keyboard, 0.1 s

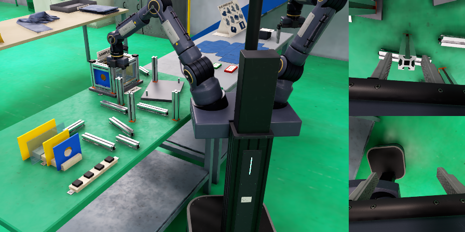R 592 537 1763, 0 100 0, 100 0 5, 110. L -296 731 1726, 0 100 0, 88 0 -47, 54. Base. Camera 888, 0 49 87, 100 0 0

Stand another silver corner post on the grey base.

L> f6
